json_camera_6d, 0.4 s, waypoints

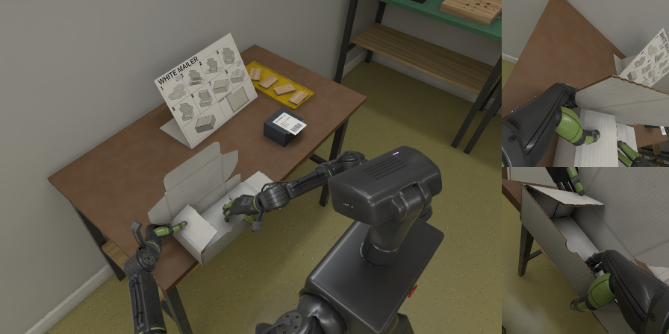R -32 190 1301, -3 64 77, -91 -33 24, 83, tips 15 3 126, 21 98 125, 3 104 124, -12 96 122, -27 96 106. L -239 175 1226, 68 -32 65, 71 11 -69, 60, tips 17 -7 124, 21 -82 125, 4 -82 125, -12 -83 122, -27 -85 109. Base. Camera 1984, 0 -65 -76
{"right": {"position": [-0.032, 0.190, 1.301], "rotation": [-0.407, 0.692, -0.596, -0.913, -0.327, 0.244], "gripper": 0.083, "thumb": [0.015, 0.003, 0.126], "index": [0.021, 0.098, 0.125], "middle": [0.003, 0.104, 0.124], "ring": [-0.012, 0.096, 0.122], "little": [-0.027, 0.096, 0.106]}, "left": {"position": [-0.239, 0.175, 1.226], "rotation": [-0.152, -0.941, -0.302, 0.713, 0.107, -0.693], "gripper": 0.060, "thumb": [0.017, -0.007, 0.124], "index": [0.021, -0.082, 0.125], "middle": [0.004, -0.082, 0.125], "ring": [-0.012, -0.083, 0.122], "little": [-0.027, -0.085, 0.109]}, "base": [0.000, 0.000, 0.000]}

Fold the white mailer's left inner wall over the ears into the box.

{"right": {"position": [-0.028, 0.198, 1.310], "rotation": [-0.409, 0.691, -0.596, -0.912, -0.289, 0.291], "gripper": 0.079, "thumb": [0.015, 0.004, 0.125], "index": [0.021, 0.094, 0.126], "middle": [0.004, 0.101, 0.126], "ring": [-0.012, 0.096, 0.122], "little": [-0.027, 0.097, 0.107]}, "left": {"position": [-0.232, 0.179, 1.233], "rotation": [-0.102, -0.939, -0.329, 0.881, 0.068, -0.468], "gripper": 0.065, "thumb": [0.014, -0.004, 0.124], "index": [0.021, -0.083, 0.126], "middle": [0.004, -0.083, 0.125], "ring": [-0.012, -0.083, 0.122], "little": [-0.027, -0.086, 0.109]}, "base": [0.000, -0.001, 0.000]}
